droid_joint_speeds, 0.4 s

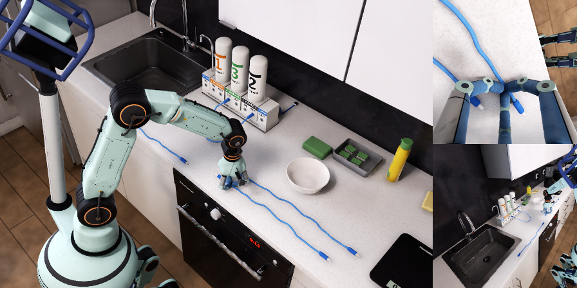R joints 18 9 109 4 52 -153, 400 -130 911, 0 0 -100, -68 73 0, 7, tips 0 -11 133, 11 6 134, -10 6 134. Torso joints 160. Base. Camera -201 -886 2080, 41 58 -71, 81 -58 0

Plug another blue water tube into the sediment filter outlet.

[0.00, 0.00, 0.00, 0.00, 0.00, 0.00, 1.00, 0.000, 0.005, -0.004, -0.005, -0.002, -0.005, 0.004, -0.003, -0.006, 0.000, 0.000, 0.000, 0.000]
